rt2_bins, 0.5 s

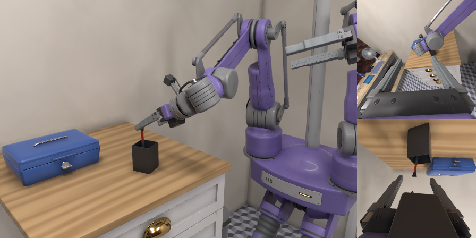R 459 -250 148, 4 -85 -53, 100 0 6, 76. L 360 135 375, 43 -84 -31, -86 -28 -43, 80. Camera 1019 468 458, -65 -69 -31, -73 69 0

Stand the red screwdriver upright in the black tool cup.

0 127 157 178 128 128 128 0 128 128 128 128 128 128 0
